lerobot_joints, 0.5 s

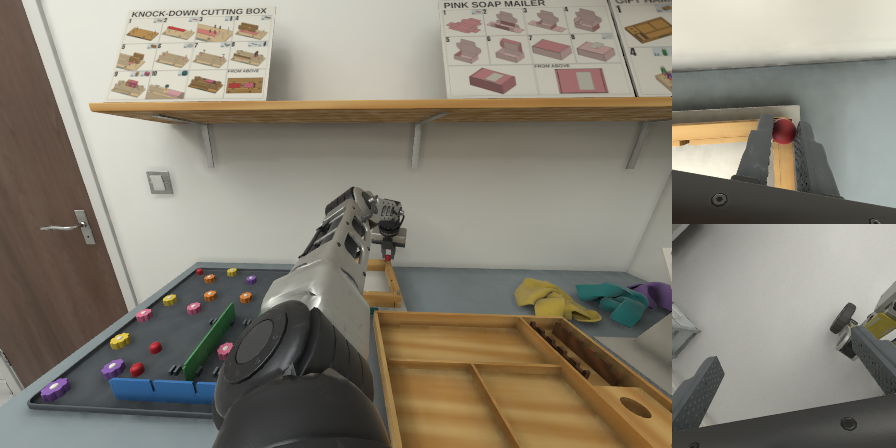R joints 146 53 -123 120 -51 116 -169, 272 -289 252, -32 -34 -88, -73 68 0, 110. L joints -56 113 7 34 -45 52 14, 375 793 87, 20 36 -91, 87 -49 -1, 19. Torso joints 389. Base. Head 80 18. Camera 56 92 447, 17 94 -31, 98 -17 0
{"right_j1.pos": 145.6, "right_j2.pos": 53.2, "right_j3.pos": -122.9, "right_j4.pos": 120.0, "right_j5.pos": -51.1, "right_j6.pos": 115.5, "right_j7.pos": -169.0, "right_grip.pos": 100, "left_j1.pos": -56.1, "left_j2.pos": 113.0, "left_j3.pos": 7.0, "left_j4.pos": 33.9, "left_j5.pos": -45.1, "left_j6.pos": 52.4, "left_j7.pos": 13.7, "left_grip.pos": 18, "t1.pos": 388.9, "forward.pos": 0.0, "left.pos": 0.0, "turn_left.pos": 0.0, "pan.pos": 80.0, "tilt.pos": 17.9}

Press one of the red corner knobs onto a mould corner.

{"right_j1.pos": 145.6, "right_j2.pos": 53.2, "right_j3.pos": -122.9, "right_j4.pos": 120.1, "right_j5.pos": -51.1, "right_j6.pos": 115.5, "right_j7.pos": -169.0, "right_grip.pos": 100, "left_j1.pos": -55.8, "left_j2.pos": 112.9, "left_j3.pos": 6.7, "left_j4.pos": 34.7, "left_j5.pos": -45.3, "left_j6.pos": 52.1, "left_j7.pos": 14.1, "left_grip.pos": 10, "t1.pos": 388.9, "forward.pos": 0.0, "left.pos": 0.0, "turn_left.pos": 0.0, "pan.pos": 79.9, "tilt.pos": 17.9}
